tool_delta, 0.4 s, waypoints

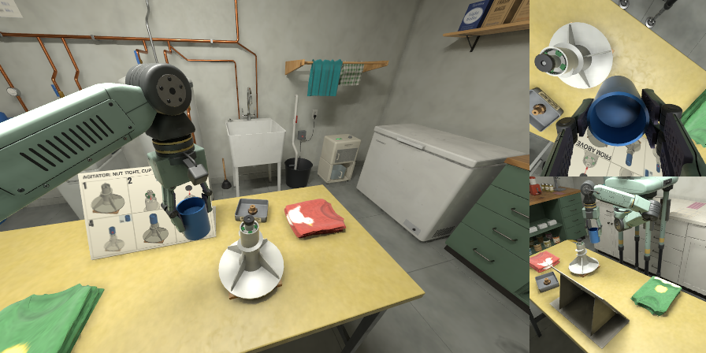R -160 271 296, -1 100 0, -70 -1 -72, 58. Base. Camera 1367, 0 52 86, 100 0 0

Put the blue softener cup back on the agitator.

R544391496500500517491 B500500500
